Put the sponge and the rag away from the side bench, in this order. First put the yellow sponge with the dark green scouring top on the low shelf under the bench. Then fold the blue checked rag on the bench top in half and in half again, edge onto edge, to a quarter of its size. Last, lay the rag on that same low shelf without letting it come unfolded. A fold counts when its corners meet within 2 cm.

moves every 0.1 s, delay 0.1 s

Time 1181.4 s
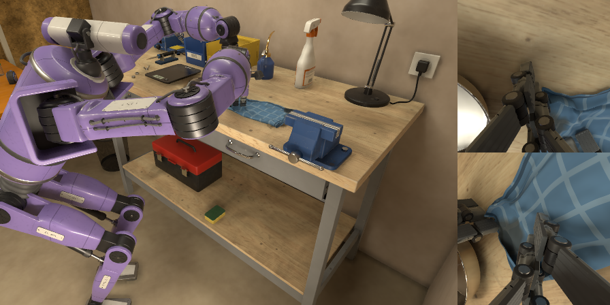C533 R506618516502583556505556417000e480572401 L506618543512599499595489472000e433562596

hold
hold
hold
L500504500
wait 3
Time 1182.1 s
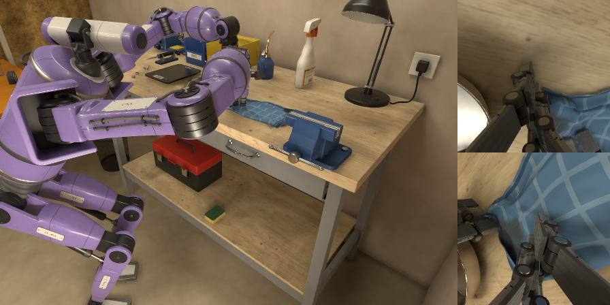C533 R506618516502583556505556417000e480572401 L506619543512599499595488472000e433562596

R500501500
R500502499
R499502498
R497501497
R496501496
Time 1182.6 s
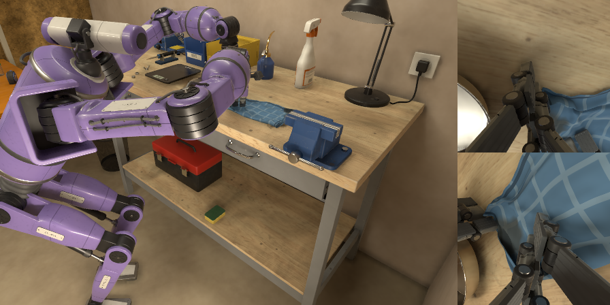C533 R505618515502583556505556417000e480572400 L506619543512599499595488472000e433562596

R496501495
R495501495
R495501496
R497501497
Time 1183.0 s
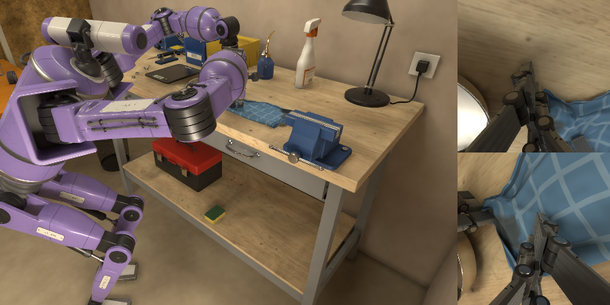C533 R503619513502583556505556417000e479572398 L506619543512599499595488472000e433562596

R498501498
hold
hold
hold
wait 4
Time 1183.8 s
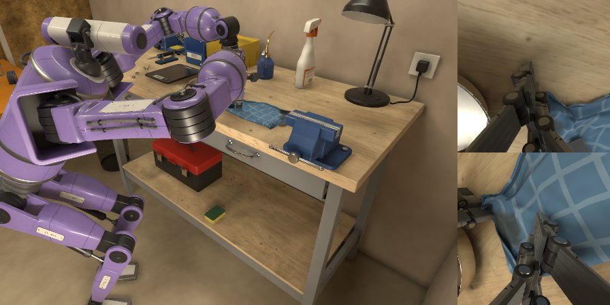C533 R502619513502583556505556417000e479572397 L506619543512599499595488472000e433562596

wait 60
L500502501
L500500501
L500497501
L499493501
L498488502
